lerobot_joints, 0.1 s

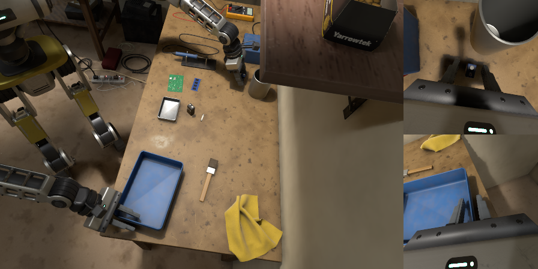R joints 71 9 -97 51 -118 21 -156, 668 27 30, 63 47 -62, 59 -81 0, 28. L joints 35 78 -49 61 80 -46 17, 437 679 29, 39 26 -89, 55 -84 0, 51. Torso joints 380. Camera 861 50 820, -34 36 -87, 61 79 9
{"right_j1.pos": 71.2, "right_j2.pos": 8.7, "right_j3.pos": -96.7, "right_j4.pos": 51.1, "right_j5.pos": -118.4, "right_j6.pos": 20.7, "right_j7.pos": -156.3, "right_grip.pos": 25, "left_j1.pos": 35.0, "left_j2.pos": 77.7, "left_j3.pos": -49.2, "left_j4.pos": 60.7, "left_j5.pos": 79.6, "left_j6.pos": -46.4, "left_j7.pos": 16.7, "left_grip.pos": 47, "t1.pos": 380.1}

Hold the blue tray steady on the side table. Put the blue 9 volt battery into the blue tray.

{"right_j1.pos": 71.2, "right_j2.pos": 8.7, "right_j3.pos": -96.7, "right_j4.pos": 51.1, "right_j5.pos": -118.4, "right_j6.pos": 20.7, "right_j7.pos": -156.3, "right_grip.pos": 25, "left_j1.pos": 35.1, "left_j2.pos": 77.3, "left_j3.pos": -49.2, "left_j4.pos": 60.1, "left_j5.pos": 79.4, "left_j6.pos": -46.3, "left_j7.pos": 16.5, "left_grip.pos": 47, "t1.pos": 380.1}
